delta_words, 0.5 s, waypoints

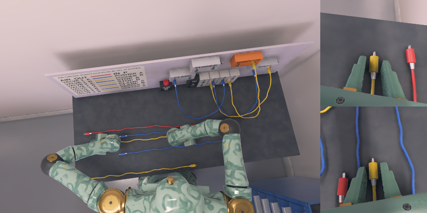R 215 1289 138, 68 71 15, 22 0 -98, 24. L -391 1289 77, -71 71 1, 2 1 100, 26. Base. Camera 1305, 0 97 23, 100 0 0

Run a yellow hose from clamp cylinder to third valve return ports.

R up 10 away 2 tipaway 0 close 24 L right 3 up 10 away 1 close 26 B500500500
